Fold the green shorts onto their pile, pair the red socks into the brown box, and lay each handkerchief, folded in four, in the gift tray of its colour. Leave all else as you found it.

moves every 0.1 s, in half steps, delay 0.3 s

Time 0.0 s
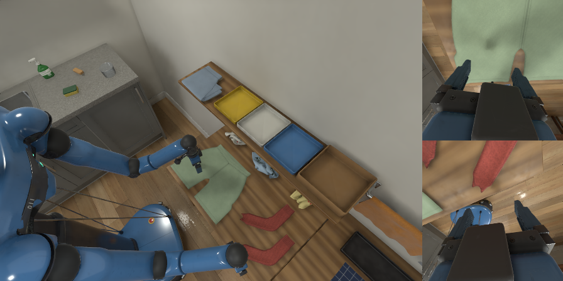C557 R503764263500600500542500409094e427729257 L454764380500600500542500409094e380729361

hold
B502504497
B508513490
L500500502 B516525481
B523535474
B528542469
B531546466
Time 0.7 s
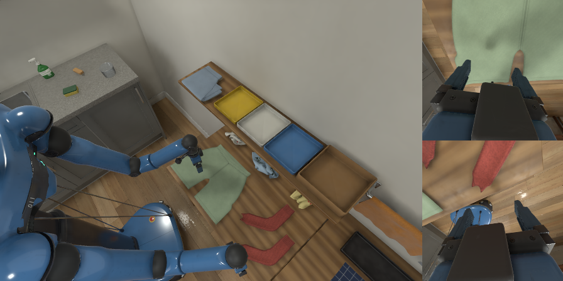C557 R502764263500600500540500408094e426729258 L456763381500600500540500408094e381729364

B530544466
B525538470
B519530476
B512519484
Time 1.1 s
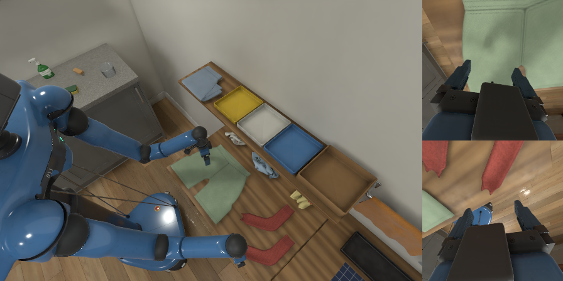C557 R503764271500600500531500405094e426729272 L468764393500600500531500405094e391729381

B505508493
hold
hold
hold
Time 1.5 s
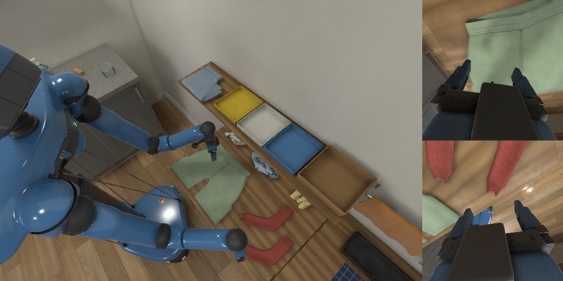C557 R503764275500600500524500403094e427729281 L476764398500600499524499403094e400729393

hold
hold
hold
hold
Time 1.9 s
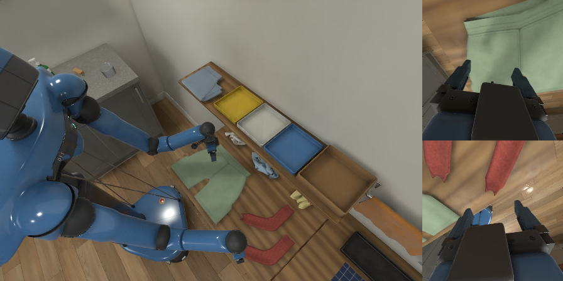C557 R503764274500600500524500403094e427729281 L476763397500600500524500403094e400729393

hold
R491500509500498498500
R483500524502496498500 L500500502500500498500
R472498541503492496500 L500500502501500496500
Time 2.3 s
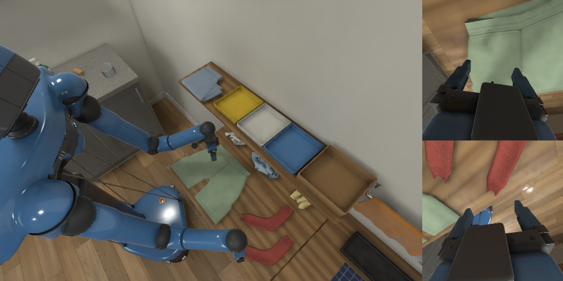C557 R503764274500600500525500403094e427729282 L476764398500600500525500403094e400729393

R461500551505488495495 L500498502501500496497
R454502561505486495500 L500498502501500496500
R451502566505486495500 L500500502503500494500
R451500568507486493506 L500500502503500494500
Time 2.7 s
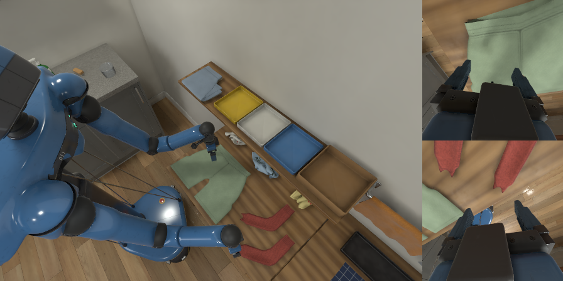C557 R498764281502600501529501404094e423731283 L476764398502600500525500403094e399729393

R449498568507486493496 L500500502501500494496
R451498568507486495500 L499500504501500494500
R451500570507484495500 L499500504501500494500
R449500570507484495506 L502500502501500494500
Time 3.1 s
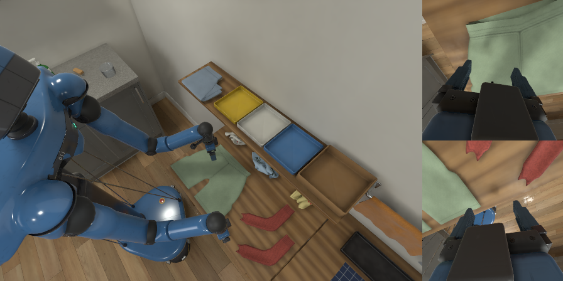C557 R488764295507600506539503408089e411736287 L476764398506600501524500403087e398730393

R449500568507484493490 L502500502503500496497
R451502568507484493495 L502500502503500494500
R451502570507484493500 L502500502501500494500
R451500570507484493500 L501500504501500494500
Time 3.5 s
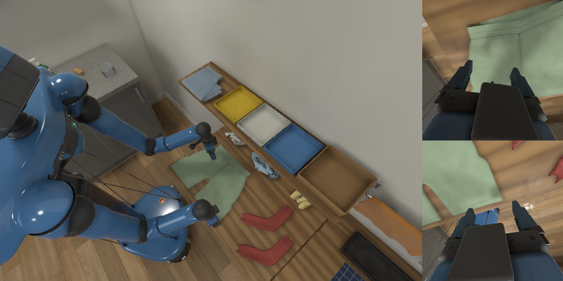C557 R476764311511599511550504413079e400738289 L476764399510599502524500403084e395731393

R449500570507484493496 L501500504501500494496
R451500568507482493500 L501500504501500494500
R451500568507482493500 L503500504503500494500
R451500568507482493505 L503500504503500494500
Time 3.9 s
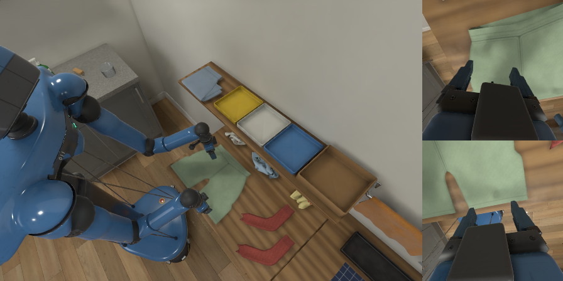C557 R465764326515597517560505421080e390740288 L477764400514599503525500403080e394732393

R451500570509482493490 L503502504501500492496
R449502570509482493494 L503502506501500492500
R449502570507482491500 L503502506503500494500
R451502570507482491500 L505502507503500494500
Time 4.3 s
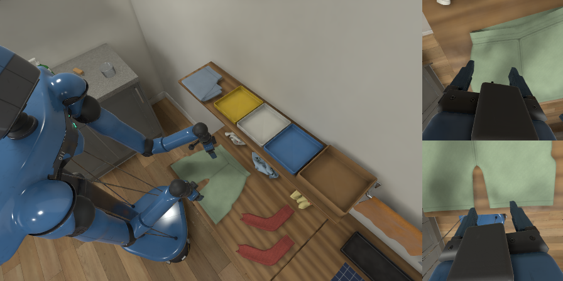C557 R454764341518595524571504430070e384740286 L478764401519598505525500403076e392733393

R451504568509482493494 L505502507501500494496
R451504568509480493500 L507502507501500492500
R449504570509480491500 L507502507503500492500
R448502572509480491500 L507502509503500492500
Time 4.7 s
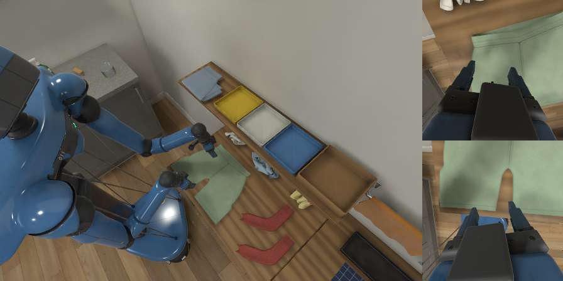C557 R443765357520593532580503440063e381740283 L478765402524597506524500403072e390734393

R451504570507480493490 L509504511501500492485
R453518566507482495500 L522518519502500486500
R458534559506486497500 L535534527505500480490
R466542548506490499500 L540546531507500481500
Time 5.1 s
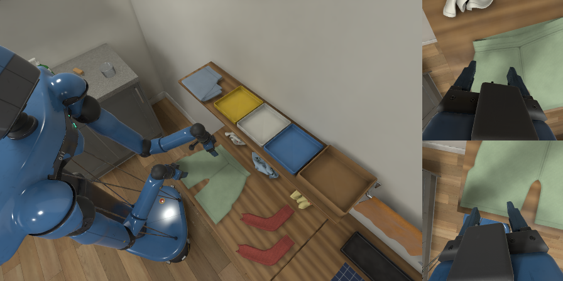C557 R431766372521589540588501453057e382740282 L480765404529595507524500403066e388735393

R473542537504492499492 L538548531504500482497
R482534526502494498500 L531538526504500488500
R490522517502496500500 L520524517503500492500
R495510509 L509510509501500494500
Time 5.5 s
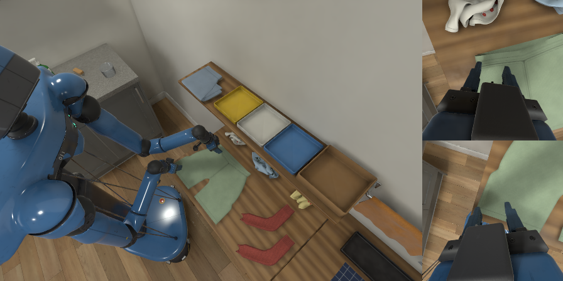C557 R423773384519587545592500462047e383740284 L488773410541591510524500403045e386735394

L502502502
hold
hold
R500502498 L500502500
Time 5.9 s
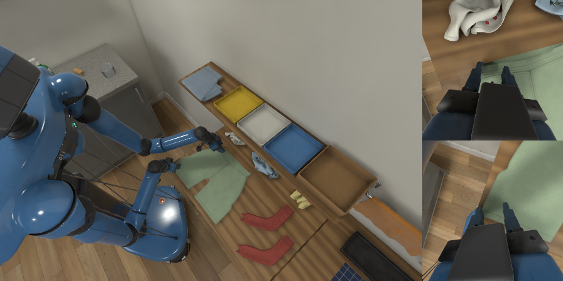C557 R420777387518587547593500464045e383740285 L491778413546588511524500403045e386735395

R502510500 L500510500
R504518501 L500518500
R504522501 L500520502
R502522500 L500520502
R502516500 L500514500
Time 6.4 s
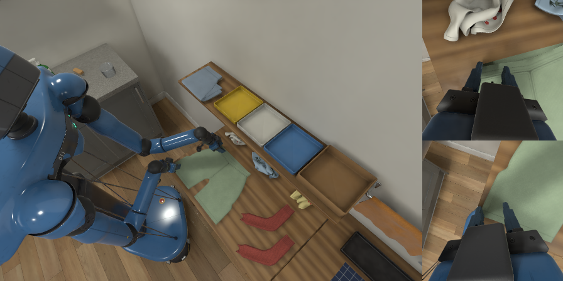C557 R421778387518587547593500464045e383740285 L491779413546588511524500403045e386735395

R500508500 L498510500
R500508500
hold
hold
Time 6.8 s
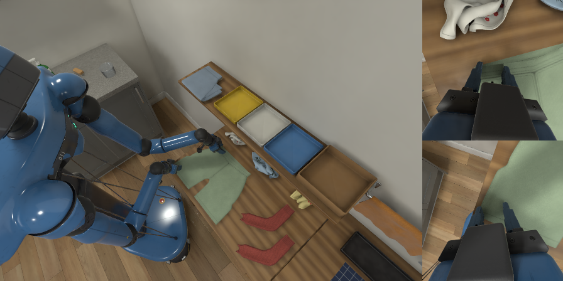C557 R421782387518586547593500464045e383740285 L492782414546588511524500403045e386735395

hold
R500506500
L498508500
hold
R500506500498498500494 L498508500500500502493
hold
R500506500500500500500
L498506500498500502504
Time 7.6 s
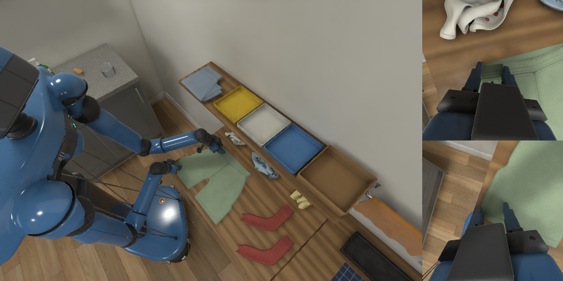C557 R421782387518586547593500464045e383740285 L492782414547588512524500403045e386735395

hold
L500508500
R500506498498500500493 L500508500500500502493
R502506498 L500508498
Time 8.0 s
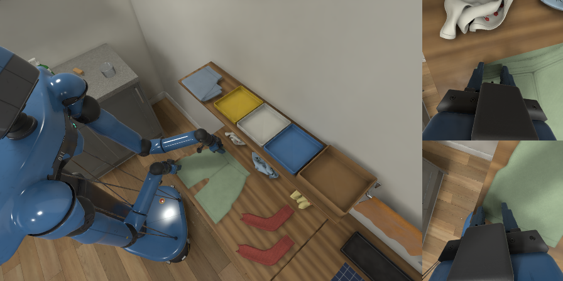C557 R421782387518586548593500464039e383740285 L491782413546588511524500403039e386735395

R504506499498500502493 L501506496500500502490
R506506497 L501506494
R506506497500500500493 L503508494500500500490
R506506497 L503508494500500500490
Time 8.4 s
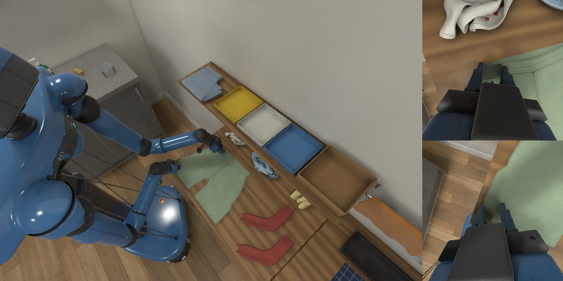C557 R421782387518586547593500464033e383740285 L491782413546588512524500403039e386735395

R506506497498500500493 L501506494500500500490
R508506497 L501506494
R506508497498500500495 L501508494498500502495
R506506497 L501508494
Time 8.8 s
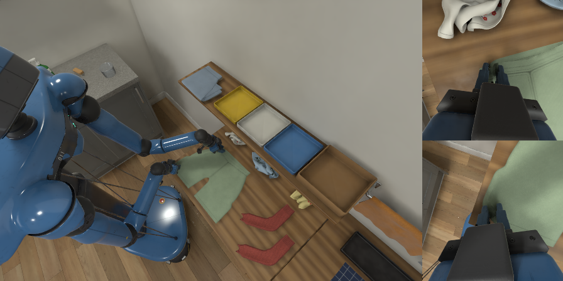C557 R422782387518586548593500465020e383740285 L492782412546588512524500403020e386735394

R506506497 L503508494
R506508497 L503508492
R506506497 L501506492
R509506495 L501506492
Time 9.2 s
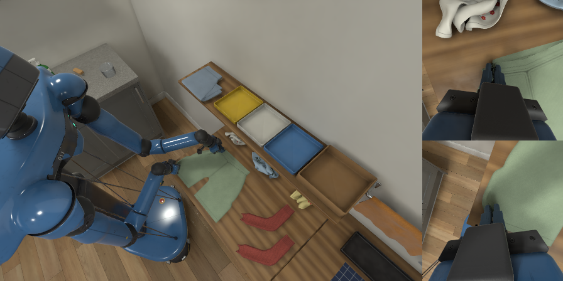C557 R423782386518586547594500465008e383740285 L492782411546588512525500403008e386735394

L503508494
R504506497
hold
hold
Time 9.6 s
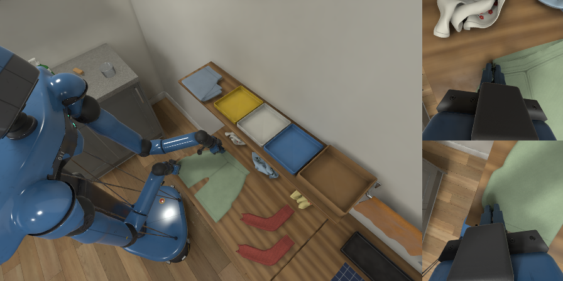C557 R424782386518586547594500465008e383740285 L492782410546588512525500403008e386735394

R504498499 L501502496
R504488497 L501496496
R505472495502500500495 L503486496500500500495
R507456495 L505478495
